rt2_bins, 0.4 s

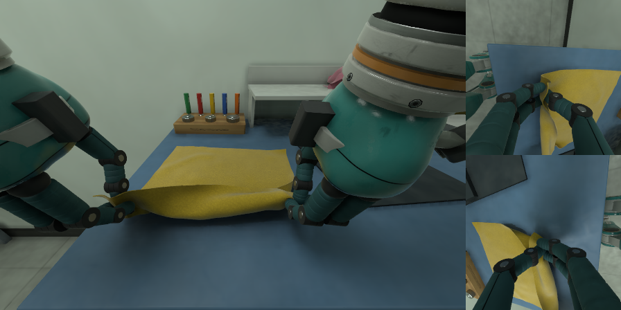R 339 -89 903, 31 3 -95, -95 9 -31, 0, tips 0 -5 144, 12 -2 144, -12 5 147. L 330 142 909, 26 -8 -96, 97 -1 26, 0, tips 0 5 145, 12 -5 146, -12 -3 147. Base. Head 0 31. Camera 198 0 1057, 85 0 -52, 0 -100 0

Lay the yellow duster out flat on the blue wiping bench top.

0 119 129 120 131 128 129 255 128 128 128 128 128 128 128 128 128 118 124 118 129 130 127 255 128 128 128 128 128 128 128 128 128 128 128 128 128 128
